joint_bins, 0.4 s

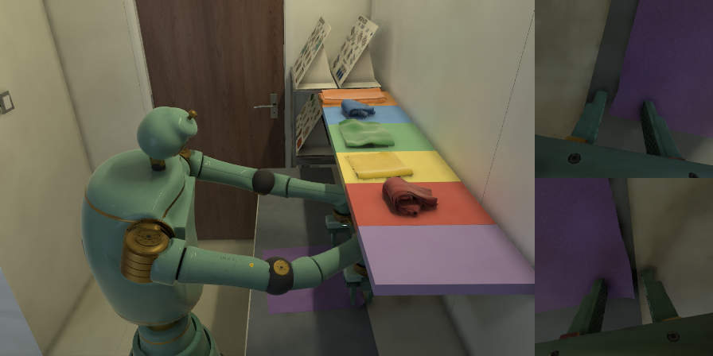R joints 80 6 -68 39 98 -108 -26, 634 -130 865, -1 0 -100, 100 0 -1, 40. L joints 76 5 -55 41 89 -114 -24, 632 126 865, -1 0 -100, -100 0 1, 40. Torso joints 303. Base. Camera 327 -963 1767, 4 87 -49, 100 -7 -3

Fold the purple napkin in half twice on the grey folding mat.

126 133 128 139 130 124 136 70 125 131 128 136 130 125 133 65 128 128 128 128
